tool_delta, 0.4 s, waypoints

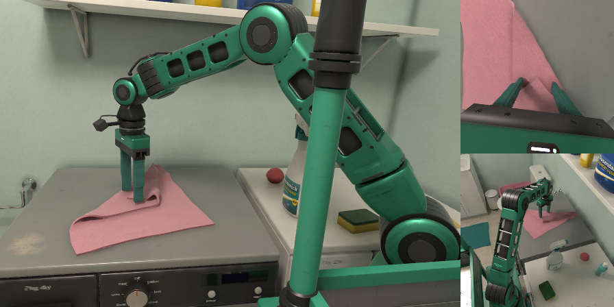R -244 385 873, 0 100 -1, -59 0 81, 77. Camera 1266, 2 28 96, 100 -7 0

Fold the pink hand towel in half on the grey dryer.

R501500506
